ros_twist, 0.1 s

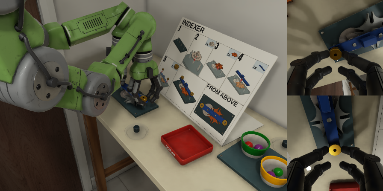R 482 19 59, -1 -8 -100, 99 -16 0, 22, tips 18 -19 146, 18 19 146, -18 17 145, -18 -17 145. L 469 194 58, -13 6 -99, -42 -91 0, 21, tips 18 19 146, 18 -18 145, -18 -14 144, -18 14 144. Base. Camera 66 -574 569, 47 68 -56, 82 -57 -1

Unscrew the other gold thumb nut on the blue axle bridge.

right_twist: {linear: {x: 0.038, y: 0.009, z: 0.001}, angular: {x: -0.01, y: -0.04, z: 2.11}}
right_gripper: {position: 0.026}
right_thumb: {thumb_x: 0.001, thumb_y: -0.048, thumb_z: 0.002}
right_index: {index_x: 0.000, index_y: 0.000, index_z: 0.000}
right_middle: {middle_x: 0.000, middle_y: -0.021, middle_z: 0.005}
right_ring: {ring_x: 0.000, ring_y: 0.021, ring_z: 0.005}
left_twist: {linear: {x: -0.006, y: -0.028, z: 0.006}, angular: {x: 0.00, y: 0.01, z: 2.02}}
left_gripper: {position: 0.005}
left_thumb: {thumb_x: 0.000, thumb_y: 0.000, thumb_z: 0.000}
left_index: {index_x: 0.000, index_y: 0.000, index_z: 0.000}
left_middle: {middle_x: 0.000, middle_y: 0.000, middle_z: 0.000}
left_ring: {ring_x: 0.000, ring_y: 0.000, ring_z: 0.000}
cmd_vel: {linear: {x: 0.000, y: 0.000}, angular: {z: 0.00}}
